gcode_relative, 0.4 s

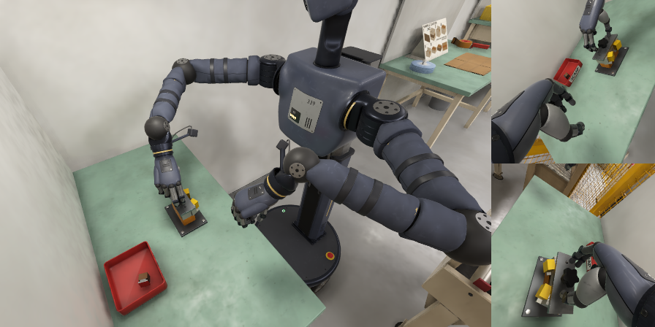R 563 -93 122, 0 0 -100, 31 95 0, 55, tips 15 12 124, 24 82 125, 6 82 125, -10 40 66, -21 39 59. L 466 166 202, 0 0 -100, -84 54 0, 22, tips 15 -21 124, 16 -73 125, 7 -43 74, -10 -40 66, -22 -39 59. Base. Camera 688 466 737, -43 -60 -68, -81 59 -1

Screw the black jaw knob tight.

T1 G91 G1 X0.0 Y-1.1 Z-0.9 A-0.1 B0.4 C40.7 S55.3
T2 G91 G1 X0.0 Y0.0 Z0.0 A0.0 B0.0 C0.0 S22.2
